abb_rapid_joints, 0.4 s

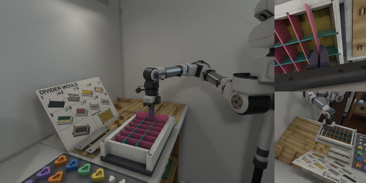R joints 60 105 -83 120 -74 89 61, 650 16 78, 0 0 -100, 0 -100 0, 2. Torso joints 580. Base. Camera 401 711 397, 42 -88 -24, -91 -42 -3
MoveAbsJ [59.8,104.7,-82.9,119.9,-73.8,88.5,60.9], vmax, fine, tool0;
g_MoveTo 2.3;
Set_torso [579.5];
Set_base [0.0,0.0,0.0];

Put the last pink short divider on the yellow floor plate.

MoveAbsJ [59.5,104.2,-83.9,120.2,-74.7,87.8,61.4], vmax, fine, tool0;
g_MoveTo 0.3;
